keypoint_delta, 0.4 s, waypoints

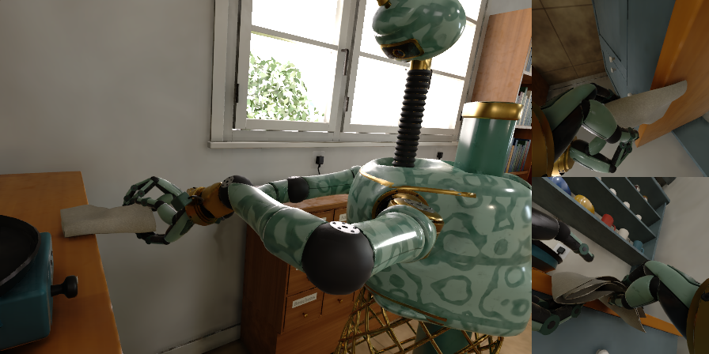R -255 208 571, -75 37 -55, -48 -87 7, 0, tips 12 30 106, 17 42 105, 4 43 106. L -213 208 521, -94 -13 32, 9 -98 -15, 44, tips 13 -10 105, 18 -69 106, 3 -65 106. Camera 1088, 2 22 97, 100 -7 0

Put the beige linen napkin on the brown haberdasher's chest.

R501499501497496500502504499t502525490i498484492m500492495 L502500500500496499500504501t500501500i500500500m500495500
